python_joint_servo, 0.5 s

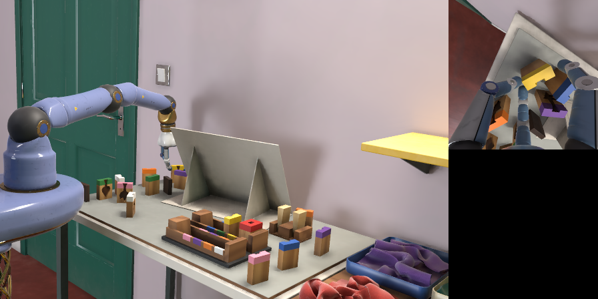R joints -17 75 -15 30 13 68 101, 733 156 78, 14 0 -99, -1 -100 0, 46, tips 0 -11 147, 61 35 147, -10 6 146. Torso joints 575. Base. Camera -631 -1349 574, 73 65 -20, 68 -74 6
arm.servo_j([-0.304, 1.310, -0.258, 0.518, 0.230, 1.193, 1.758])
arm.gripper.move(0.046)
arm.move_thumb(0.000, -0.011, 0.147)
arm.move_index(0.061, 0.035, 0.147)
arm.move_middle(-0.010, 0.006, 0.146)
torso.move(0.575)
base.move(0.000, 0.000, 0.000)

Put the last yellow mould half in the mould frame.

arm.servo_j([-0.310, 1.299, -0.258, 0.554, 0.231, 1.168, 1.757])
arm.move_thumb(0.000, -0.012, 0.147)
arm.move_middle(-0.010, 0.005, 0.147)
